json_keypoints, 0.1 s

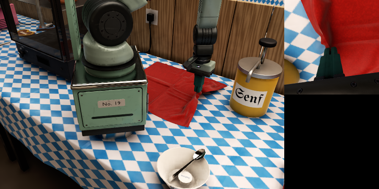R 346 98 52, 2 -2 -100, -71 71 -3, 2. Camera -2 -694 573, 12 82 -55, 99 -14 0
{"arm": {"points": [342.8, 100.8, 171.9, 353.3, 90.6, 52.3, 338.0, 106.0, 51.6]}}

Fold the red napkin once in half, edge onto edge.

{"arm": {"points": [317.3, 126.7, 206.7, 330.8, 113.6, 87.8, 316.7, 127.7, 86.3]}}
